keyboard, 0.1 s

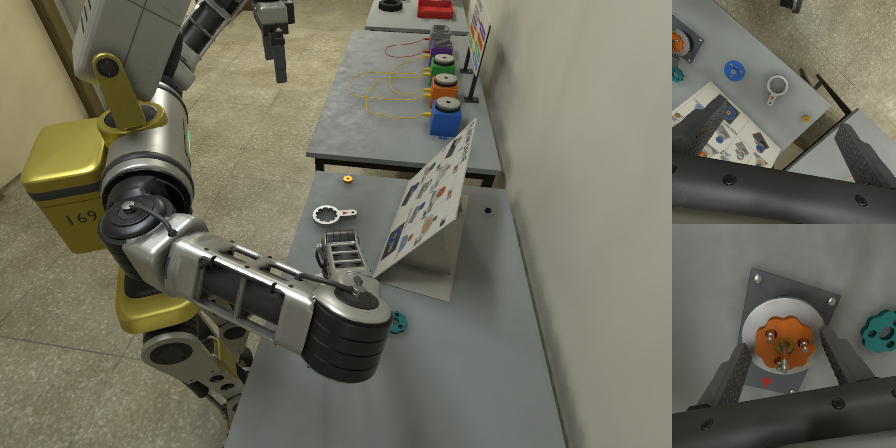R 7 725 465, 0 100 0, 94 0 34, 70. L -125 320 791, 0 100 0, -30 0 95, 110. Base. Camera 786, 0 70 71, 100 0 0

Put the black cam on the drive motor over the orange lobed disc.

R> r6
